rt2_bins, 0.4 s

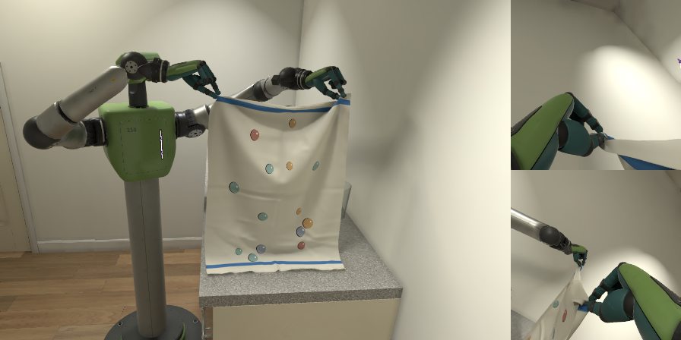R 579 89 550, 32 63 -71, 29 65 70, 0, tips 15 41 125, 17 53 126, 7 45 63, -10 43 56, -22 42 51. L 733 428 552, 81 18 -57, -55 -14 -82, 0, tips 14 -38 124, 17 -52 126, 6 -45 63, -10 -43 56, -22 -42 51. Camera 1493 -336 701, -79 50 -36, 52 86 4

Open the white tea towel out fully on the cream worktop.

0 88 146 83 110 138 148 255 128 128 128 128 128 128 128 128 128 128 128 128 128 128 128 89 147 82 121 151 133 255 128 128 128 128 128 128 128 128 128 128 128 128 128 128 128
